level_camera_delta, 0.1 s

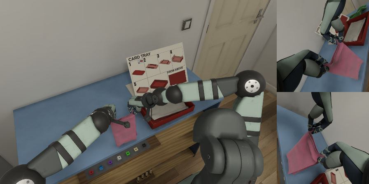R -20 666 531, -11 99 7, -84 -13 54, 0, tips 14 38 102, 16 49 105, 3 47 105, -11 43 102. L -112 655 485, 0 99 12, 3 12 -99, 0, tips 13 -34 103, 20 -44 105, 3 -44 105, -11 -39 102. Base. Camera 911, 0 71 71, 100 0 0

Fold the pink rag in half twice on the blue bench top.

R502509496500500500500t501512495i500488495m500497499r500500500 L501510497t502484493i497511495m500504498r500500500 B500500500
